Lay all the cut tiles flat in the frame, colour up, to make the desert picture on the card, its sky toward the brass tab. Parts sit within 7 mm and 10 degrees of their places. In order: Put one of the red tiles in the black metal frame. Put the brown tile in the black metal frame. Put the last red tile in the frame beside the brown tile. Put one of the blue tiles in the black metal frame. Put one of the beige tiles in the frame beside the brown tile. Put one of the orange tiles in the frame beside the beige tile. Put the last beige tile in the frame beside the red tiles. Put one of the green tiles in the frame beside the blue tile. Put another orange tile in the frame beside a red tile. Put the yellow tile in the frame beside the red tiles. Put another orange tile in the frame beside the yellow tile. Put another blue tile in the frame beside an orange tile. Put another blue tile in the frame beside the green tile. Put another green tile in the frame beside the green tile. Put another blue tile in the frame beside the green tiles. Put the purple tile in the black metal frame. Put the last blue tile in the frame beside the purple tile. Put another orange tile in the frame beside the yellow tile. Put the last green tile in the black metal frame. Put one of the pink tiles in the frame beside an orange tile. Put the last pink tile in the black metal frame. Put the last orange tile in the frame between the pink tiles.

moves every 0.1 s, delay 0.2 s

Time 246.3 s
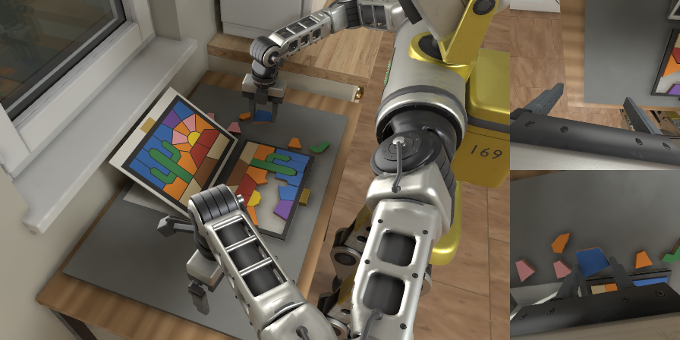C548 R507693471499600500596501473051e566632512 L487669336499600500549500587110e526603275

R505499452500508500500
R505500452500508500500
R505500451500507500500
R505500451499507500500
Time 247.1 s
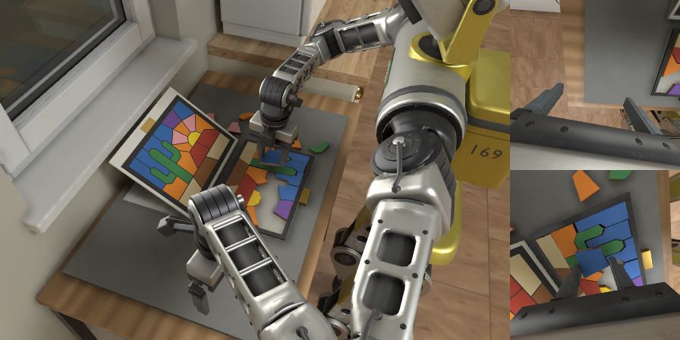C548 R513693430499600499588500453051e548644493 L487669336499600500549500587110e526603275

R501503453500507500500
R501505452500506500500e481501461
R500505454499504500500
R498504458499503500500
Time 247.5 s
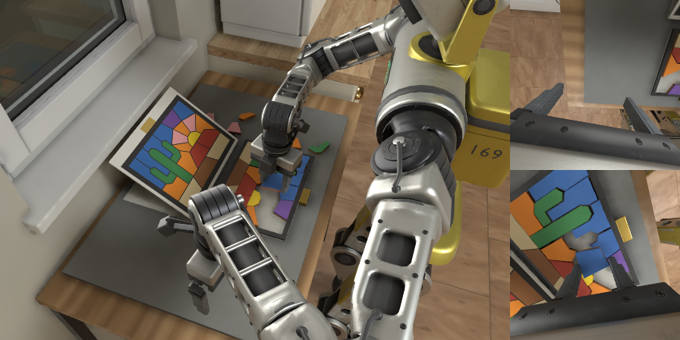C548 R513693409500600500583500444051e540649476 L487669336499600500549500587110e526603275

R498505467
R498505477500501501500
R498506487
R499505493
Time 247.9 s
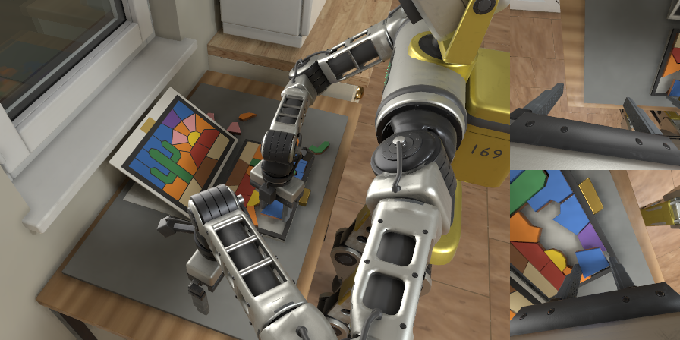C548 R513696391500600500580500440051e535649460 L487669336499600500549500587110e526603275

R499503497
hold
hold
hold
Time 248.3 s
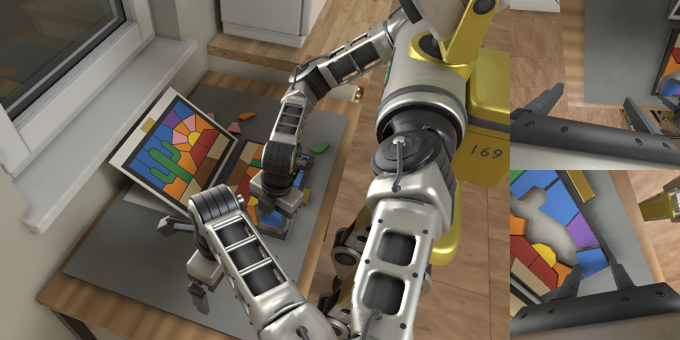C548 R513698387499600500580500440051e534649456 L487669336499600500549500587110e526603275

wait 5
R500501500
R501503500500500499500
R501505499
R500505499
R500504500
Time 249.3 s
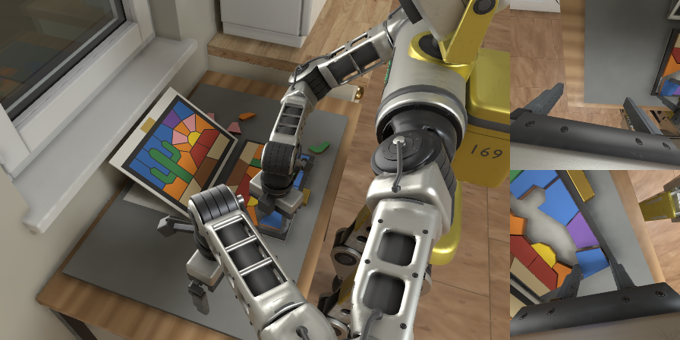C548 R513698387500600500580500440051e534649456 L487669336499600500549500587110e526603275

hold
R500501500
hold
hold
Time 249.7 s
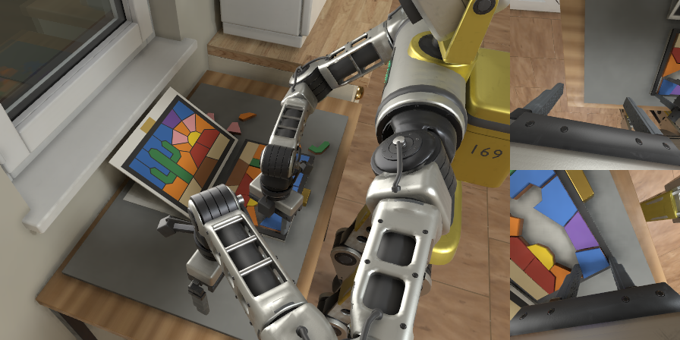C548 R513700387500600500580500440051e535650456 L487669336499600500549500587110e526603275

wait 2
R500500501
hold
R499502501
hold
R500502501
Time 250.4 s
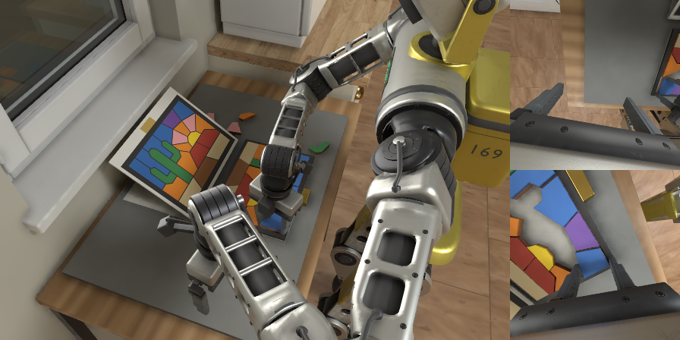C548 R513700388500600500580500440051e535650456 L487669336499600500549500587110e526603275

R501502501
R501503500
hold
R500501500
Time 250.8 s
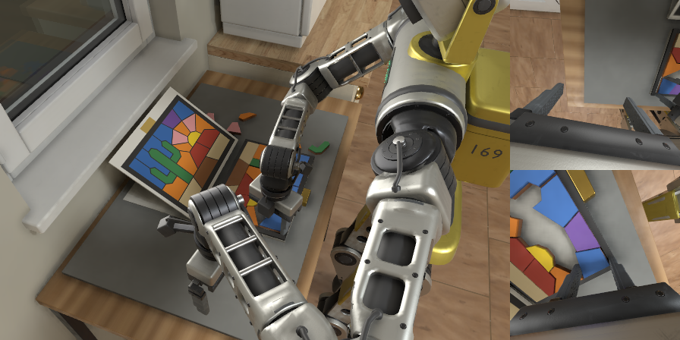C548 R513701388500600500580500440051e535650457 L487669336499600500549500587110e526603275

hold
R500501499
hold
hold
R501500499500500500500
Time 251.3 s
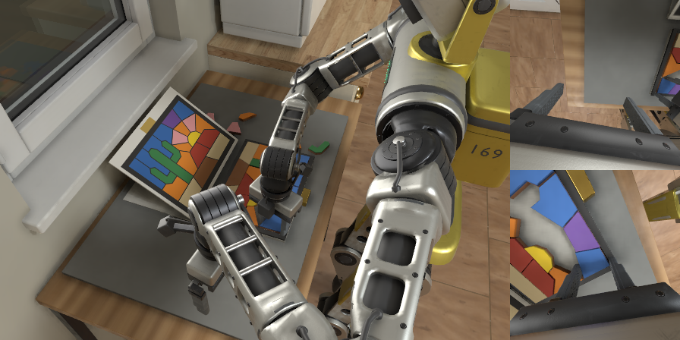C548 R513702388500600500580500440051e535650456 L487669336499600500549500587110e526603275

hold
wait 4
R500500500500500500514
R500500500500500500506
R500500500500500500496
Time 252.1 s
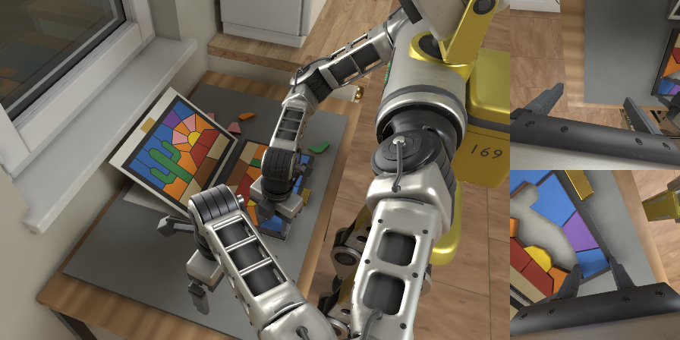C548 R513702387500600500580500440051e535650456 L487669336499600500549500587110e526603275

hold
hold
hold
hold
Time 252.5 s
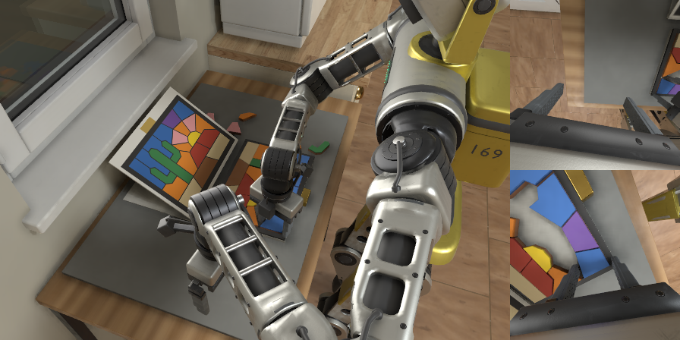C548 R513702387500600500580500440059e535650456 L487669336499600500549500587110e526603275

hold
R499493500
R499486503500500500503
R500483514
R501485528501501500496
R502488540500503500500
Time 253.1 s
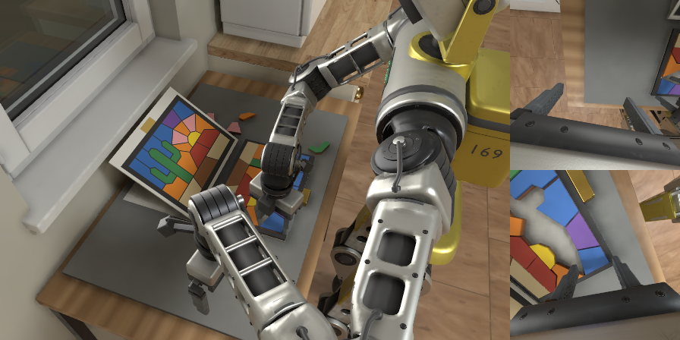C548 R513698388500600500580500440062e535649457 L487669336499600500549500587110e526603275

R502491545500504500496
R500493547500504499500e515498539
R498495546500505499496
R497497547500505500500
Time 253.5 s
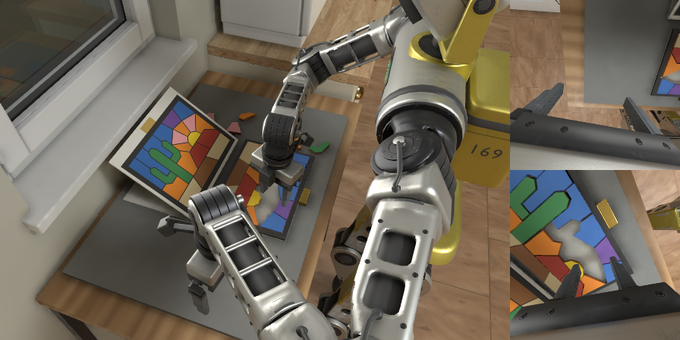C548 R513693405499600500577500436054e537647471 L487669336499600500549500587110e526603275

R495498548501505500500
R493498548501506500500
R493499548500506500496
R492500547500505500500
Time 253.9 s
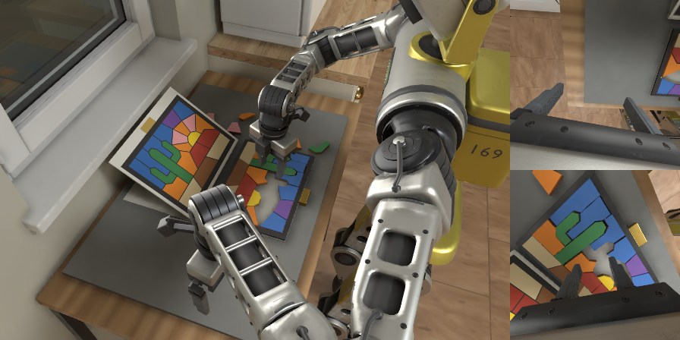C548 R511692426500600500572500431050e544645487 L488669336499600500549500587110e526603275

R491500547500505500500
R490501547500506500500
R489502548501506500496
R488503548501505500500
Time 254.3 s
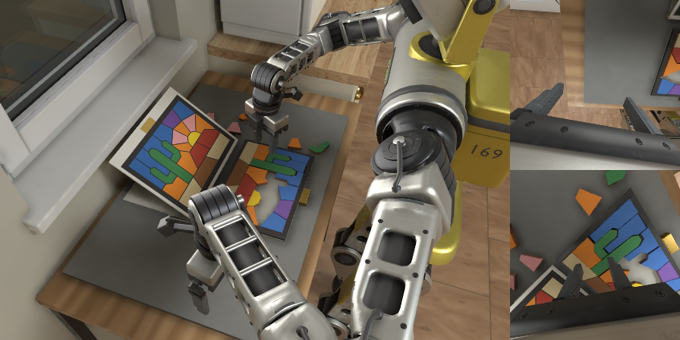C548 R507691446500600500566500425046e553640500 L487669336499600500549500587110e526603275

R486503547500505500500
R485504546500505500500
R484505545500505500500
R484508543500504500500
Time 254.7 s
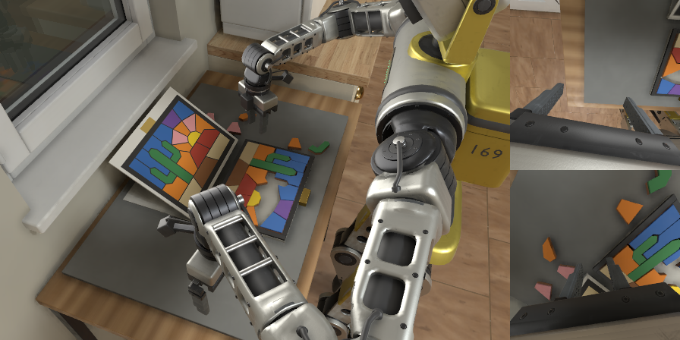C548 R502693467500600500560500420042e560636508 L487669336499600500549500587110e526603275

R483511539500503500503
R485512529
R489510519501500500496
R494508510
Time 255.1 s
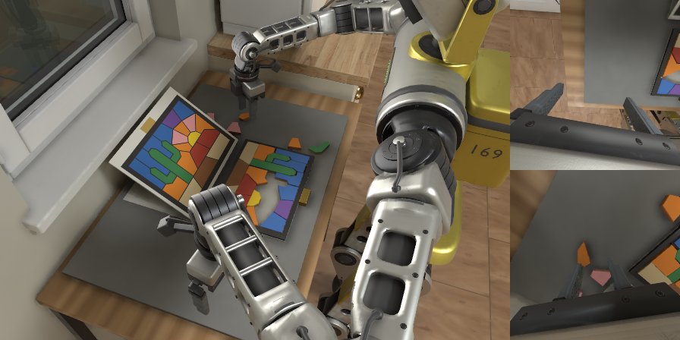C548 R494697484500600499555499417045e562633509 L487669336499600500549500587110e526603275

R497507504
R499505501
hold
hold
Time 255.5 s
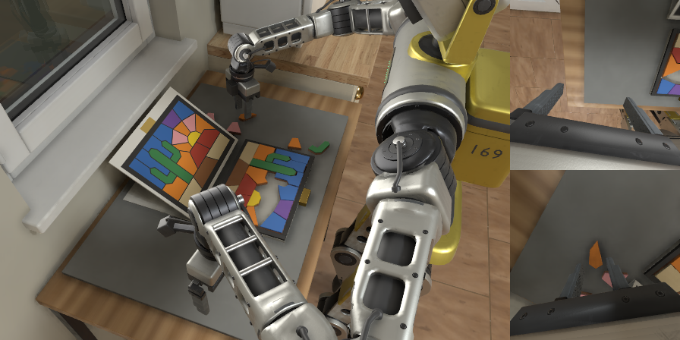C548 R492700488500600500556500417041e560634508 L487669336499600500549500587110e526603275

R500500500500500500503
hold
hold
R500500499500500500496
hold
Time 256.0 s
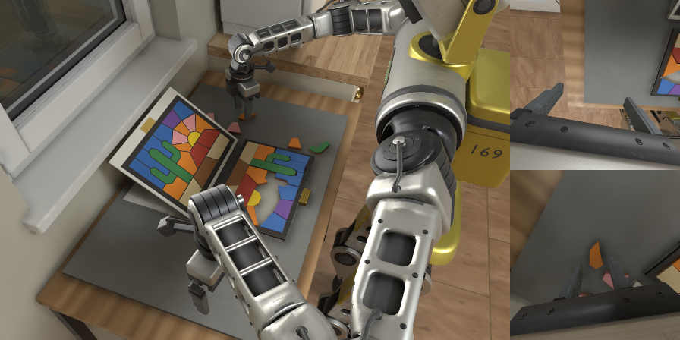C548 R492700488500600500556500417044e560634508 L487669336499600500549500587110e526603275

R500500500
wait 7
R500501500500501501500
R501503500
R501505500
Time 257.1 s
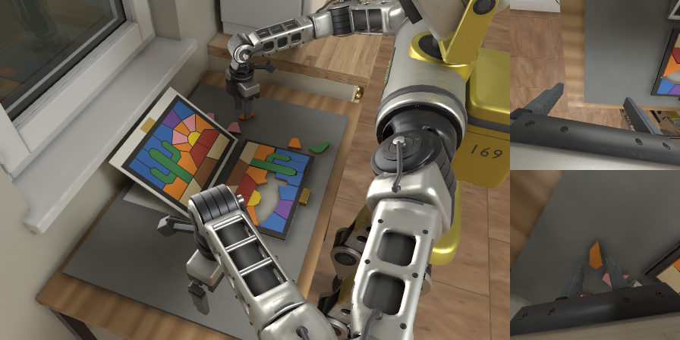C548 R492700488500600500556500417040e560634508 L487669336499600500549500587110e526603275

R500506500
R500506500
R500505500
R500504500
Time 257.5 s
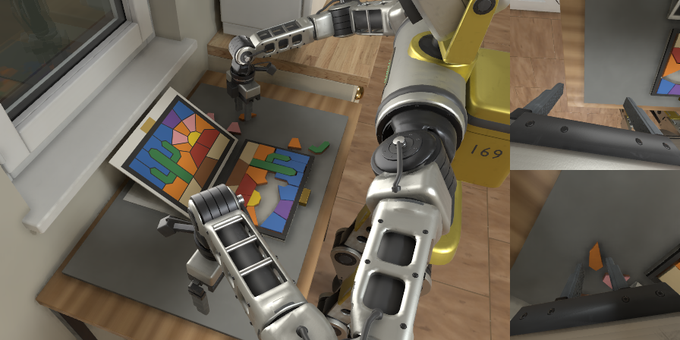C548 R492702488499600500555501416040e561635508 L487669336499600500549500587110e526603275

R500503500
R500502500
R500501499
hold
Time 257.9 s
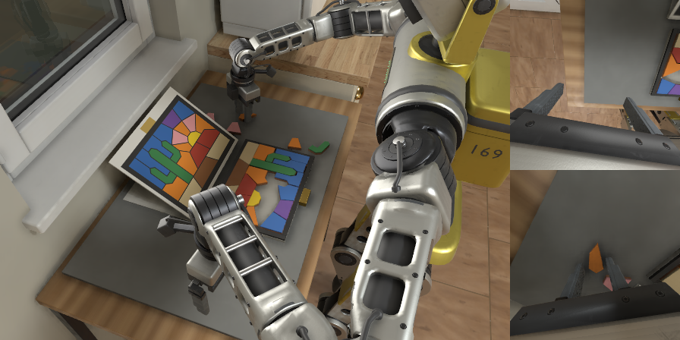C548 R492704488499600500555501416040e561636508 L487669336499600500549500587110e526603275

hold
R500500500499500500496
hold
R500500501500500500496
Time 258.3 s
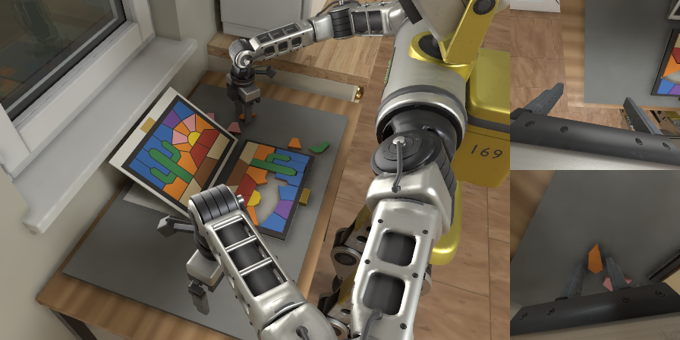C548 R492704488499600500555501416040e560636508 L487669336499600500549500587110e526603275

hold
R500500500500500500496
hold
R500500500500500500496
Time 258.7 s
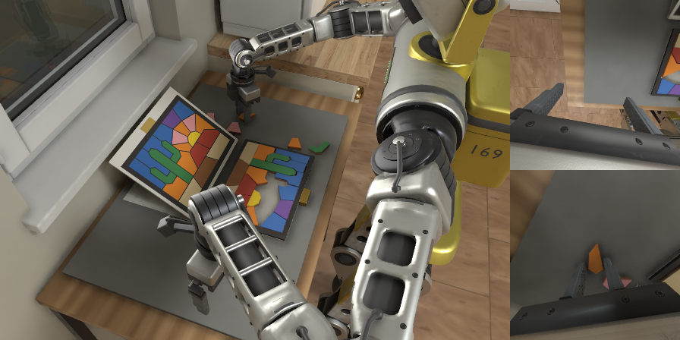C548 R492704488499600500555500416032e561636508 L487669336499600500549500587110e526603275

hold
R500500500500500500496
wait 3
R500494500
R501487499
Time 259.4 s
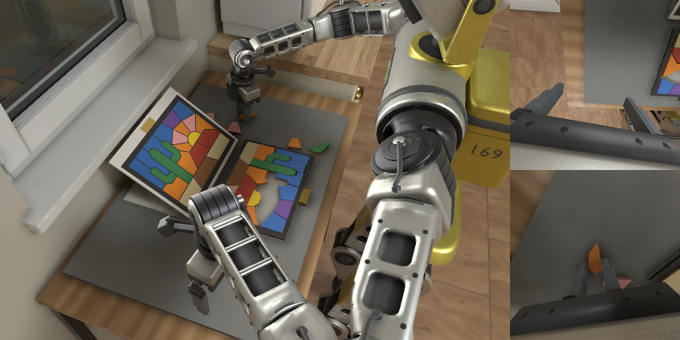C548 R492704488499600500555500416025e561636508 L487669336499600500549500587110e526603275

R506481493
R511480484
R515484473
R517489465
